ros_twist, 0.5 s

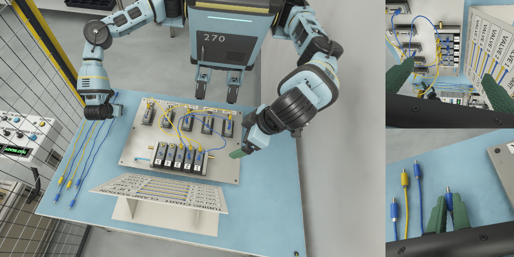R 347 -488 25, -70 4 -72, 6 100 -1, 11. L 619 74 346, -9 -37 -93, 97 -25 1, 110. Base. Camera 943 -26 911, -51 -7 -86, -15 99 1

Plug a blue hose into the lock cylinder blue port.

right_twist: {linear: {x: -0.015, y: 0.028, z: 0.103}, angular: {x: 0.03, y: -0.42, z: 0.43}}
right_gripper: {position: 0.000}
left_twist: {linear: {x: 0.000, y: 0.000, z: 0.000}, angular: {x: 0.00, y: 0.00, z: 0.00}}
left_gripper: {position: 0.110}
cmd_vel: {linear: {x: 0.000, y: 0.000}, angular: {z: 0.000}}
